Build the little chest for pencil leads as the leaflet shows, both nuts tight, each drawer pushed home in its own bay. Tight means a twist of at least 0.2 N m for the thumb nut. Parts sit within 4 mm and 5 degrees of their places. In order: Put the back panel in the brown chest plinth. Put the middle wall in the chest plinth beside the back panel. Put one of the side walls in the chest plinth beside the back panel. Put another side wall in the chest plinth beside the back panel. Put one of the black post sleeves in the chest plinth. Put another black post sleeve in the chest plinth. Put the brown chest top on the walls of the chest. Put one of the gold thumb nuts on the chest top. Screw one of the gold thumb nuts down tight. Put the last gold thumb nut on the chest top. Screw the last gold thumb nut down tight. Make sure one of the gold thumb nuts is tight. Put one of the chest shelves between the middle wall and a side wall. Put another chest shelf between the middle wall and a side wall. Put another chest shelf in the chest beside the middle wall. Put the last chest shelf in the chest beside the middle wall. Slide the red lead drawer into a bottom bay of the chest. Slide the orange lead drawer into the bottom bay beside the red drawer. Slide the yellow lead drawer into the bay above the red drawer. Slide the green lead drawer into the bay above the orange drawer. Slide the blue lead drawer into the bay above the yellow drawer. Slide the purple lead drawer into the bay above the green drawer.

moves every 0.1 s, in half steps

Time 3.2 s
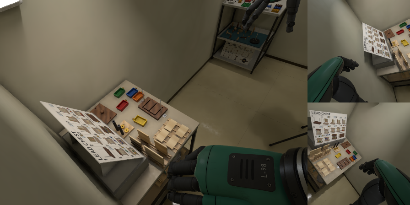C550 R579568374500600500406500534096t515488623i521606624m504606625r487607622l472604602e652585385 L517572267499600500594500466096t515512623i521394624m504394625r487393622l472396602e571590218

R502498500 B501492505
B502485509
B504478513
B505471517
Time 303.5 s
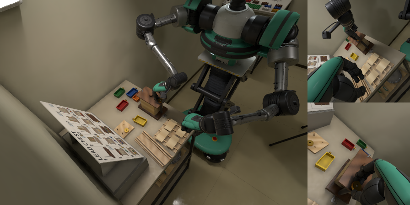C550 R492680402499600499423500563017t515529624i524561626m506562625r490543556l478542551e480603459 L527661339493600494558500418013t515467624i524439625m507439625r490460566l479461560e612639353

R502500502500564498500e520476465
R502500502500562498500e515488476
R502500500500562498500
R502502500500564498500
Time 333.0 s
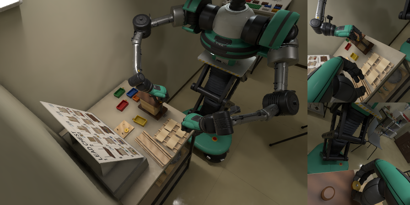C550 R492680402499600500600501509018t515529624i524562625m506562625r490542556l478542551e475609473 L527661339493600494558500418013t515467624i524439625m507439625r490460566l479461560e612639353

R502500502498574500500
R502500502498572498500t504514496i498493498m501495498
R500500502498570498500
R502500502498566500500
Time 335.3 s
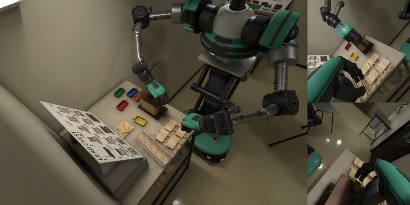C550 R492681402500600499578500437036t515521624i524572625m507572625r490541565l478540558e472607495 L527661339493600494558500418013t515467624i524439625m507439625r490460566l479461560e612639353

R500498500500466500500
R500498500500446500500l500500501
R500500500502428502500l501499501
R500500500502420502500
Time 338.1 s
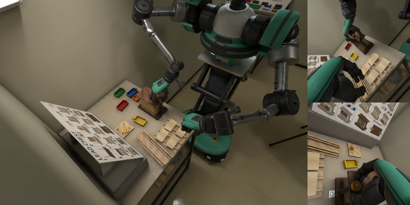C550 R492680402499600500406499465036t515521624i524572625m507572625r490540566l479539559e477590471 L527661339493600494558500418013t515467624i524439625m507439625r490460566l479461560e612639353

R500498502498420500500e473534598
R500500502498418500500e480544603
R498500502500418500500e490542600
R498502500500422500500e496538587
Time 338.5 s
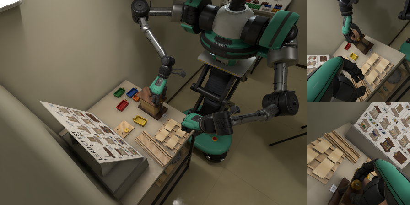C550 R493680403499600500444499417036t515521624i524572625m507572625r490540566l479539559e473598492 L527661339493600494558500418013t515467624i524439625m507439625r490460566l479461560e612639353

R496496498498428500500e502524568
R498500502498440500500
R498502500500456498500e503506524
R498498498500478498500
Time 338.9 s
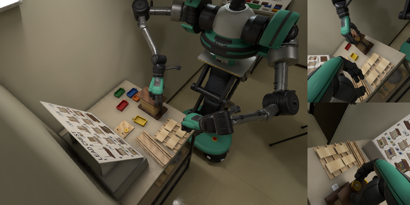C550 R492680402499600499481499402036t515521624i524572625m507572625r490540566l479539559e473600502 L527661339493600494558500418013t515467624i524439625m507439625r490460566l479461560e612639353

R498500500
hold
R500500500500500500500
hold
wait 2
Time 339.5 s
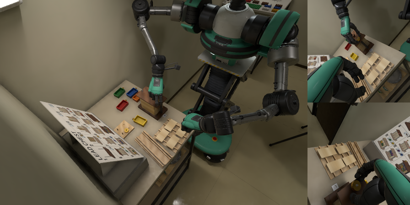C550 R492680402499600499482499402036t515521624i524572625m507572625r490540566l479539559e473600502 L527661339493600494558500418013t515467624i524439625m507439625r490460566l479461560e612639353

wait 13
Rt500501500
Rt500505500i500495500m500495500
hold
Rt500505500i500495500m500495500
Rt500505500i500495500m500495500
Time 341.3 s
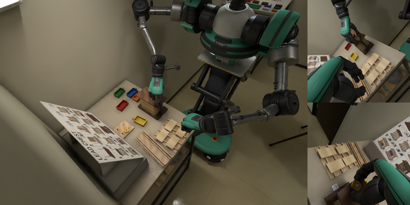C550 R492680402499600499482499402025t515527624i524567625m507567625r490540566l479539559e473600502 L527661339493600494558500418013t515467624i524439625m507439625r490460566l479461560e612639353

Rt500504500i500495500m500495500
Rt500504500i500495500m500495500
Rt500499500i500495500m499500500
Rt500504499i499498499m499498499
Rt501510497i499496498m499495498r500500497l500500498
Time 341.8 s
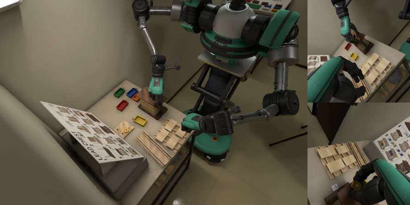C550 R492680402499600499482499402020t515529625i524563626m506564625r490540566l479539559e473600502 L527661339493600494558500418013t515467624i524439625m507439625r490460566l479461560e612639353

Rt501511497m500495498
Rt500508498m500496499r500500497l501500497
Rt500509498m500496498r500500497
R500498502500510500500r500500497l501501497
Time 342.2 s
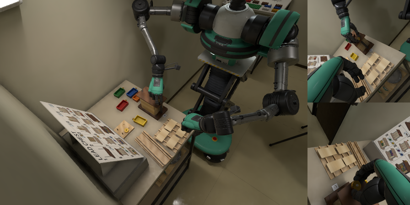C550 R492680402499600499481499402018t515530624i524563625m506564625r490540562l480539556e473601502 L527661339493600494558500418013t515467624i524439625m507439625r490460566l479461560e612639353

R500500502500524500500r500500497
R500500500500542500500i499495499r500500497l500500498
R500498500500560500500m500495499l500500498
R500498500498572498500r500501497l500500498
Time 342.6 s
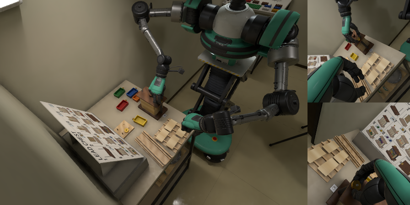C550 R492680403500600499447499415018t515531624i524564625m506564625r490540559l479540553e473603499 L527661339493600494558500418013t515467624i524439625m507439625r490460566l479461560e612639353

R500500500498574500500t501509497i499494498m500495498l500501498
R500500500500574500500t502511497i499493498m500494498
R500500498500574500500t502513496r499501499l500501499e503504423
R500500500500574500500l500501499
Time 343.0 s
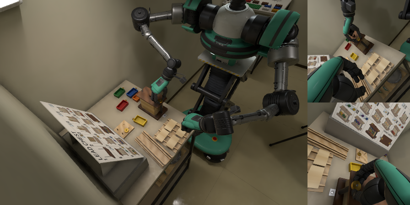C550 R492680402499600498410498456017t515531624i524563625m506563625r490541557l479541551e472605486 L527661339493600494558500418013t515467624i524439625m507439625r490460566l479461560e612639353

R500498500500574500500i498494498r500501499
R500500500502572500500
R500500500502572500500
R500500500500574498500e515514444
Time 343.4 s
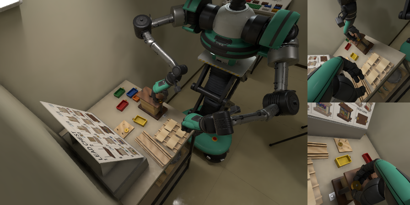C550 R493681402499600499400499510017t515531624i524563625m506563625r490542556l478541551e475609471 L527661339493600494558500418013t515467624i524439625m507439625r490460566l479461560e612639353

R500500500500574498500e518494446
R500500502500572500500e520476445
R498498502500572500500e522466449
R498500502500574498500e523466455
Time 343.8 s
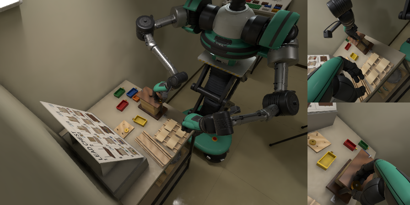C550 R493681402499600499421500561017t515530624i524563625m506563625r490542556l478541551e479605460 L527661339493600494558500418013t515467624i524439625m507439625r490460566l479461560e612639353

R498500502500574498500e523466459
R498500502500572500500e520474467
R498500502500572498500
R498500500500574498500
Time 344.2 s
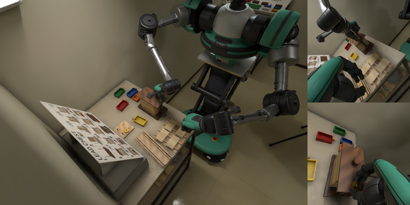C550 R492681402499600499465500594017t515530624i524563625m506563625r490542556l478541551e483601453 L527661339493600494558500418013t515467624i524439625m507439625r490460566l479461560e612639353

R500500502500574498500
R500500502498572498500e496514502
R500500502498572498500
R500500502500572500500
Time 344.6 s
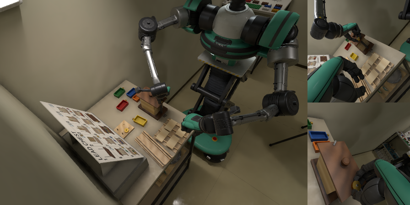C550 R492681402499600499519501598017t515530624i524563625m506562625r490542556l478541551e483605453 L527661339493600494558500418013t515467624i524439625m507439625r490460566l479461560e612639353

R500500500500572498500
R500500502498572498500
R500500502498574500500
R500500502498574500500
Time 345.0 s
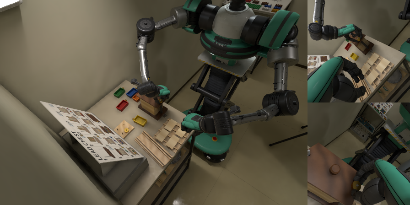C550 R492681402498600500568501573017t515530624i524563625m506562625r490542556l478541551e480608458 L527661339493600494558500418013t515467624i524439625m507439625r490460566l479461560e612639353

R500500500498572498500
R502500502498572498500
R502498502498572498500
R502498500500574498500
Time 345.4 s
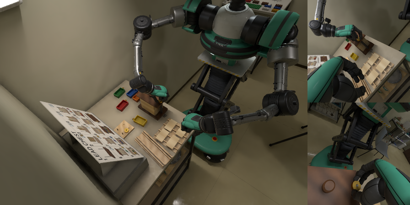C550 R492681402499600500596501527017t515530624i524563625m506562625r490542556l478541551e476609469 L527661339493600494558500418013t515467624i524439625m507439625r490460566l479461560e612639353

R502498500500574498500
R502498500498572500500
R502500500498572500500
R502500500498572500500
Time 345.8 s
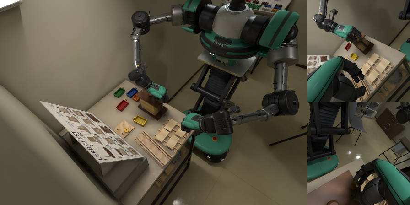C550 R492681402499600500596501472017t515530624i524563625m506562625r490542556l478541551e473609483 L527661339493600494558500418013t515467624i524439625m507439625r490460566l479461560e612639353

R502500502498568498500
R502498502498558498500
R502498500500544500500
R502498500500526500500
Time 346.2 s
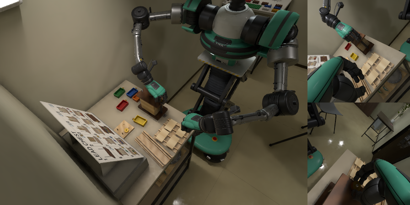C550 R492681402500600500578500437017t514530624i524563625m506562625r490542556l478541551e472607494 L527661339493600494558500418013t515467624i524439625m507439625r490460566l479461560e612639353

hold
hold
R502500500500500500500r499501500
Rt501506498i499497499m500498499r500501500
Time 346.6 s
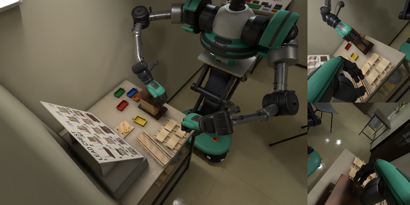C550 R492681402500600499576499435017t514530624i524563625m506562625r490542556l478541551e472607495 L527661339493600494558500418013t515467624i524439625m507439625r490460566l479461560e612639353

Rt500499500i500501500m500501500r500499500
Rr500499500
Rt500499500i500502500m500502500
Rt500499500i500502500m500502500
Rt500498500i500504500m500504500
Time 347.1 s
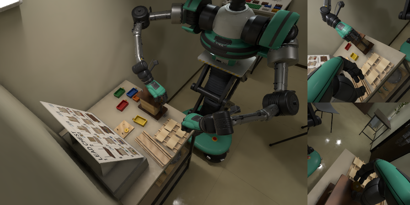C550 R492681402500600499576500435022t514527624i524565625m506565625r490542556l478541551e472607495 L527661339493600494558500418013t515467624i524439625m507439625r490460566l479461560e612639353

Rt501493500i500507500m500507500r500499502l500498502
Rt501494500m500507500r500499506l500498505
Rt501496500l500499504
Rl500500503
